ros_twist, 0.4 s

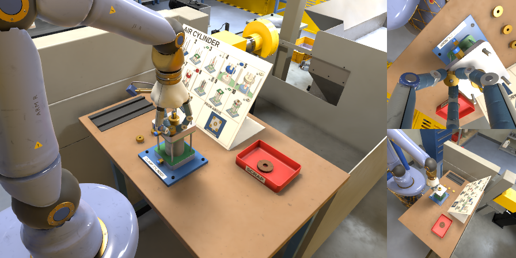R 393 31 164, 0 0 -100, 98 22 0, 19, tips 0 -17 145, 15 7 145, -14 12 145. Base. Camera 1 -407 646, 57 52 -64, 69 -72 3

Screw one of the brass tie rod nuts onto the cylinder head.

twist: {linear: {x: -0.001, y: -0.001, z: 0.000}, angular: {x: 0.00, y: 0.00, z: -0.08}}
gripper: {position: 0.005}
thumb: {thumb_x: 0.000, thumb_y: -0.004, thumb_z: 0.002}
index: {index_x: 0.002, index_y: 0.003, index_z: 0.005}
middle: {middle_x: -0.005, middle_y: -0.002, middle_z: 0.005}
cmd_vel: {linear: {x: 0.000, y: 0.000}, angular: {z: 0.000}}
